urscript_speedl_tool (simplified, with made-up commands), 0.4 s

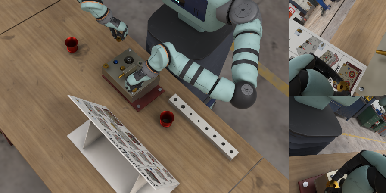R -31 1183 961, -1 100 0, 97 1 -25, 6, tips 13 26 104, 13 53 105, 5 37 55. L 33 1185 725, 1 100 0, 92 0 40, 7, tips 13 -26 104, 14 -53 105, 6 -38 52. Base. Camera 2143, 5 86 50, 100 -6 0

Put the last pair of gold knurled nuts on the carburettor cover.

right: speedl(in_tool([-0.020, 0.092, -0.001, -0.01, 0.01, -0.54]), a=5)
right: rq_move(255)
right: set_thumb([-0.002, 0.006, 0.000])
right: set_index([0.000, -0.007, -0.002])
right: set_middle([0.000, 0.000, -0.006])
left: speedl(in_tool([0.030, -0.007, 0.020, 0.01, 0.01, -0.05]), a=5)
left: rq_move(255)
left: set_thumb([0.004, 0.001, 0.001])
left: set_index([0.000, 0.000, 0.000])
left: set_middle([0.000, 0.000, 0.000])
set_base([0.000, 0.000, 0.000])
